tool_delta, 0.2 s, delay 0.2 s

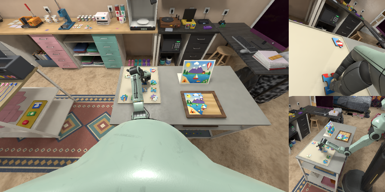R -8 722 640, 0 100 1, 65 0 76, 0, tips 20 43 150, 22 70 151, 8 52 89, -14 48 79. Base. Head 0 57. Camera 754, -1 84 54, 100 1 0

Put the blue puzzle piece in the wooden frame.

R501500487t501514495i502487495m500500496r500500496 B500500500
